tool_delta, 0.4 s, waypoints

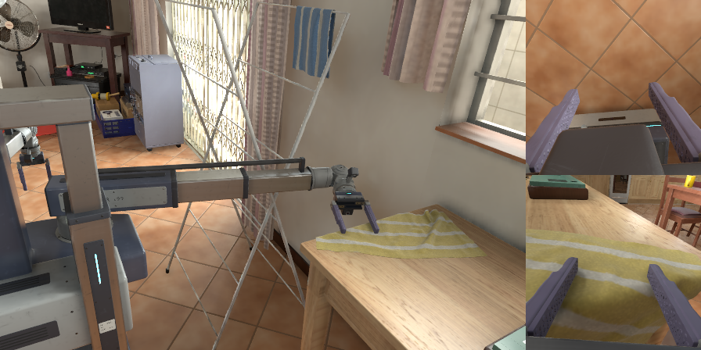R 292 571 883, 9 18 -98, -100 0 -9, 80. L -871 766 1398, 0 100 0, 88 0 47, 80. Camera 1343, 2 43 90, 100 -5 0

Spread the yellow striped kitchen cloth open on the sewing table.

R500511511510499498500 L500500500
